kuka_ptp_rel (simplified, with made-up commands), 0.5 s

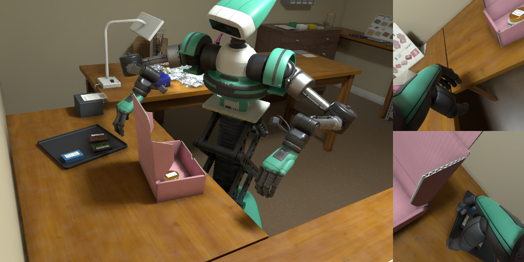R joints 76 53 -64 115 46 -89 69, 542 -194 928, 0 0 -100, 97 -25 0, 66, tips 15 6 124, 24 87 126, 7 87 126, -10 40 66, -21 39 60. L joints 46 66 -26 96 75 -68 -6, 562 368 917, 0 1 -100, -93 37 1, 47, tips 15 -16 125, 21 -78 126, 4 -78 125, -13 -78 122, -27 -80 109. Torso joints 213. Base. Camera 1427 564 1525, -79 -42 -46, -50 86 8

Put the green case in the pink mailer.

R: PTP_REL {A1 -0.86, A2 -0.15, A3 1.39, A4 -14.43, A5 -2.77, A6 2.73, A7 -0.65}
R: GRIP(66.1)
L: PTP_REL {A1 -0.09, A2 0.12, A3 0.06, A4 0.16, A5 0.04, A6 0.03, A7 0.08}
L: GRIP(47.2)
